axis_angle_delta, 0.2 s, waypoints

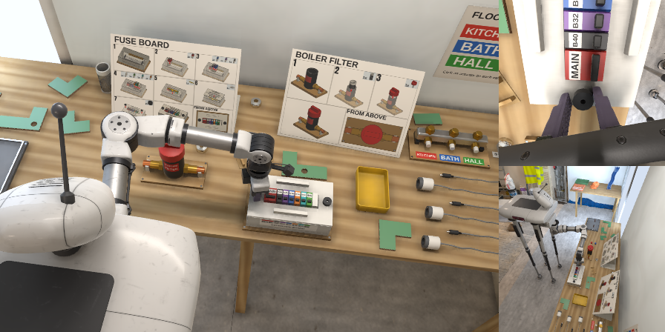R 633 -289 939, 0 0 -100, -96 -27 -1, 31. Base. Camera -156 -299 2237, 56 3 -83, 12 -99 5

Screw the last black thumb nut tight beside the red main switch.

position: 0.0 0.0 0.9; rotation: 0.00 0.00 1.00 18.4; gripper: 3.1
base: 0.0 0.0 0.0
